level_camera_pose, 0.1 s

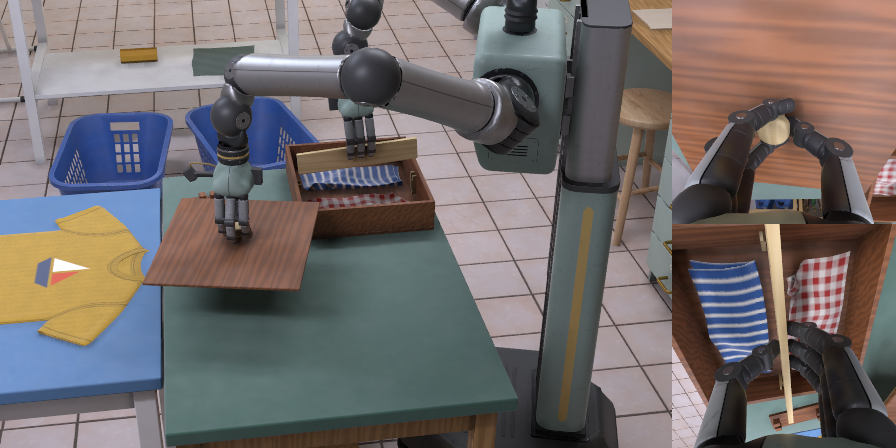R 44 1067 2101, 9 99 -12, 14 -13 -98, 2, tips 0 -11 144, 23 8 146, 0 8 146, -23 8 146. L -199 1062 1754, 0 100 -8, 15 8 99, 17, tips 0 8 142, 23 3 144, 0 -26 146, -23 0 144. Base. Camera 1191, 0 51 86, 100 1 0
R511767775509599488514487402002t500500500i500500500m500500500r500500500 L450765688500600492515508599017t500500500i500500500m500500500r500500500 B500500500

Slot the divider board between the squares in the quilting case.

R511768775509599488514487402000t500529482i500484492m500483492r500484492 L450765688499600491515509599002t500478488m500530486r500507497
